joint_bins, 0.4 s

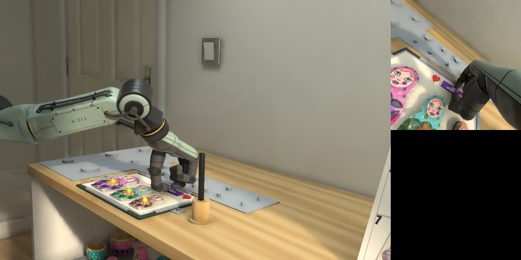R joints 67 32 73 26 -81 -45, 429 -556 805, -2 3 -100, 94 -33 -3, 3, tips 22 39 128, 24 70 130, 8 52 83, -13 50 73. Torso joints 593. Camera -414 -1090 1140, 86 48 -18, 49 -87 3

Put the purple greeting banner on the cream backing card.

128 128 130 128 126 129 3 128 128 128 128 129 129 128 128 129 128 128 129 128
